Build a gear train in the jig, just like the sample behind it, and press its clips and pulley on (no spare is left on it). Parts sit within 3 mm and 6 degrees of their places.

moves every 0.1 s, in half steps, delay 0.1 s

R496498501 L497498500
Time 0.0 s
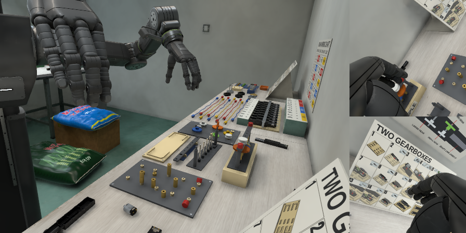C519 R475514316500600500565500424081t513490603i518589604m503589605r489590602l476588586e387476311 L506529412500600500435500576081t513510603i518411604m503410605r489410602l476412586e459518489

B499502502
B496509507
B493518513
R500498507 B489528520
B485536526
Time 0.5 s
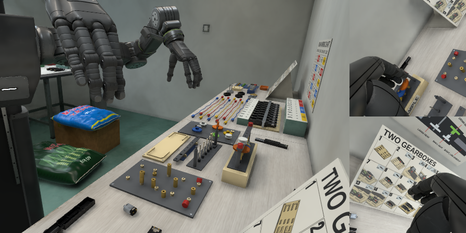C519 R479513323500600500567500426081t513490603i518589604m503589605r489590602l476588586e390476315 L508529419500600501433500574081t513510603i518411604m503410605r489410602l476412586e460518494

B481543532
B478549537
B476554541
B474558543
B473560545
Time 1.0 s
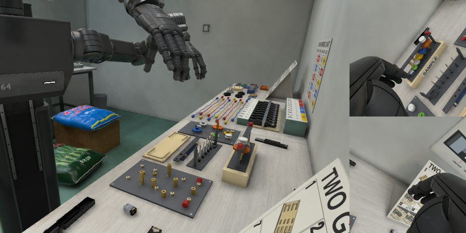C519 R500514363500600500576500435081t513490603i518589604m503589605r489590602l476588586e411476341 L516529462500600500424500565081t513510603i518411604m503410605r489410602l476412586e459518527

B472561546
B473561545
B474559543
B475555541
B477550538
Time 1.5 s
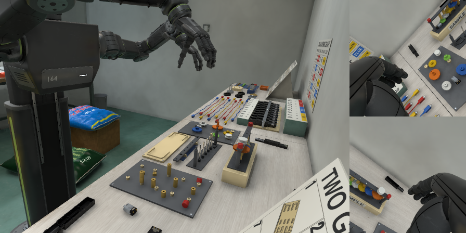C519 R518514417500600500585500448081t513490603i518589604m503589605r489590602l476588586e433476381 L518529517500600500415500553081t513510603i518411604m503410605r489410602l476412586e451518572

B481544533
B485537527
B488528521
B491519515
B495510508
